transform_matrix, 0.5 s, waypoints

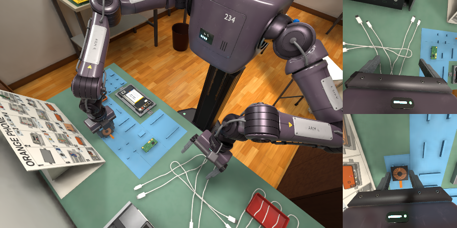R 583 -166 18, 0 0 -100, -100 -2 0, 52. L 451 224 125, 39 -15 -91, -3 -99 15, 110. Base. Camera 676 269 719, -43 -35 -83, -69 72 6
right matrix: 0.017 -1.000 0.003 0.583 -1.000 -0.017 0.000 -0.166 0.000 -0.003 -1.000 0.018; gripper: 0.052
left matrix: 0.918 -0.030 0.395 0.451 0.034 -0.988 -0.153 0.224 0.395 0.154 -0.906 0.125; gripper: 0.110
base: 0.000 0.000 0.000

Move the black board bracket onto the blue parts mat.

right matrix: 0.017 -1.000 0.004 0.566 -1.000 -0.017 0.001 -0.167 -0.001 -0.004 -1.000 0.046; gripper: 0.080
left matrix: 0.918 -0.030 0.395 0.451 0.034 -0.988 -0.152 0.224 0.395 0.153 -0.906 0.125
